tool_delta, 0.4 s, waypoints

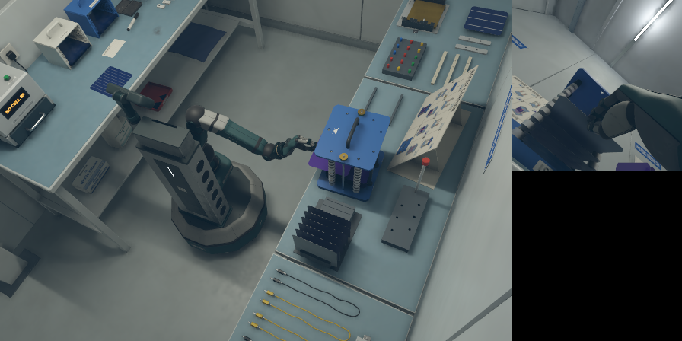R 12 1474 981, 91 6 -41, 7 -100 1, 0, tips 15 41 124, 23 52 125, 8 51 124. Base. Camera 1564, -14 85 52, 99 16 0

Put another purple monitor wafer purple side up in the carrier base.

R500500528506500500500t502519492i498491496m497491495
